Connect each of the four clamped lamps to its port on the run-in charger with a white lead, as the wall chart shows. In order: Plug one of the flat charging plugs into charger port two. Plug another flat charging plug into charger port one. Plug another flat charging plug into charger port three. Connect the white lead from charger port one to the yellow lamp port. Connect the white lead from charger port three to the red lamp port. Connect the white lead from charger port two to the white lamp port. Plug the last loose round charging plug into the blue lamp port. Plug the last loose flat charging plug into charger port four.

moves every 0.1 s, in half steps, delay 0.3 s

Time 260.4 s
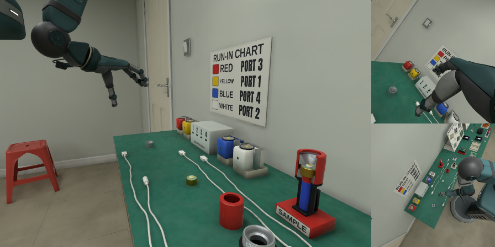C513 R452511407530588537561453563096t515488623i521606624m504606625e441395389

hold
Rm500498500
Ri498500500m500481499
Ri496500500m500456485
Ri495500500m501446462
Rm502461457
Ri498500500m502484470
Rm501496488
Rm500499494
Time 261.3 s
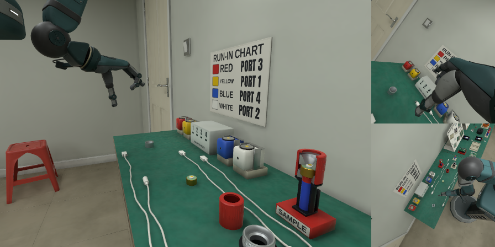C513 R452511407530588537561453563073t515488623i516604624m505547590e441395389

Rt500501500i500499500m500500496
R500494516500498502500t500512501i500489501m500500497
R503482540498496508500t500513501i500487501
R497468564496492514500t500514501i500486501
R486452580494490520500t500513500i500486500
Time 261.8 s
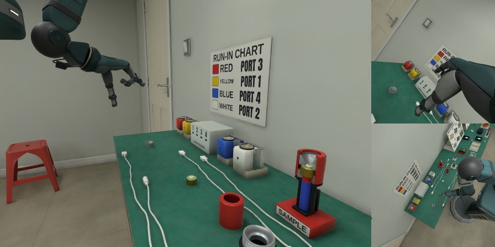C513 R452511408529588538561453564066t515492624i516601625m506544575e441395389

R472444587492490524500t500513500i500487500
R464440587491490526500t500513500i500488500
R462440587489492526500t500511500i500490500
R466440589488492524500t500509500i500495500
R470442593486494522500t500502500i500496500
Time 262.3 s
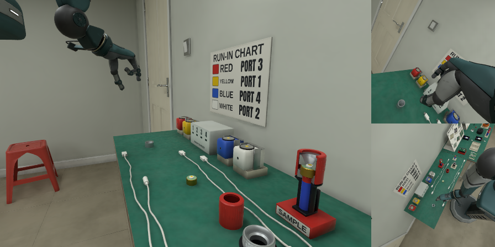C513 R447500428510593534563467570033t515513624i516578625m506544575e424373384

R474444593486496522500t500502500
R474444595486498520500t500503499i500495499m500500499
R474446595486500520500t501515497i501485497m500500497
R476452582488500516500t500505499i500495499m500500499
R479462564490500514500t500497501i499505501m500500501
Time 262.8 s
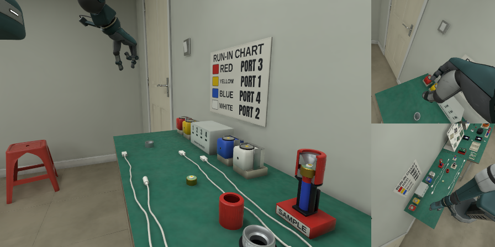C513 R440485451490597524564488576021t515521624i516571625m506543574e411361376

R485476538492500508500
R492488518
hold
hold
hold
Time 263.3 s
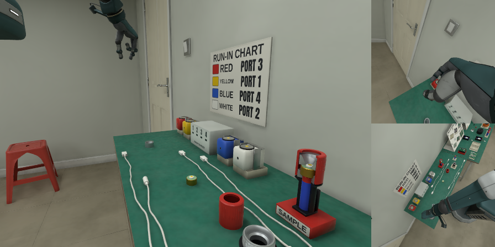C513 R435477465480597516565501576019t515523624i515570625m506543574e408361377

R500504498
R500514498e500514500
R500526498e500528500
R500540500e500540500
R500548500e502546504
R500556500e502550508
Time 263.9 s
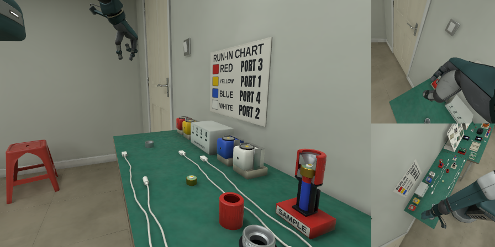C513 R435480465480597516565500576020t515523624i515571625m506543574e408364378

R500552500e502548504
R500544500e500544500
R500540500e500542498
R500542498e500542500
R500540500e500542498
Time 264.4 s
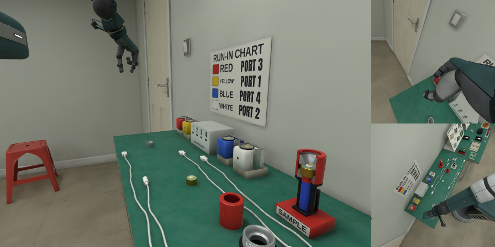C513 R435493465480597516565501576020t515523624i515571625m506543574e409376379

R500544500e500544500
R500542500e500544500
R500542498e500542500
R502540500e500542498
R500542500e500544498
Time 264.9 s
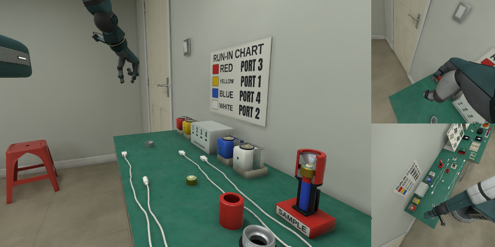C513 R435504465480597516565500576020t515523624i515571625m506543574e409387379

R500544500e500544498
R500538500e498542496
R500528500e498534492
R500514500e498520494
hold
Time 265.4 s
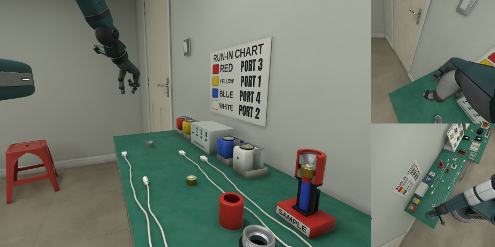C513 R435515465480597516565500576020t515523624i515571625m506543574e408398378

hold
hold
hold
hold
B500500496
B502500487
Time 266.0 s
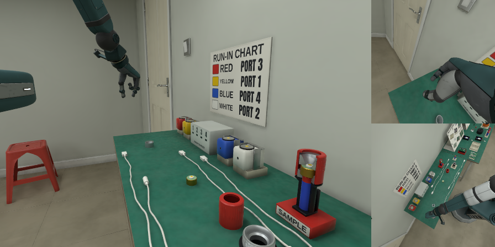C513 R435516465480597517565500576020t515523624i515571625m506543574e408400377

B503500475
R504500498 B505500462
B506500451
B507500441
B507499433
R502500498 B508499426
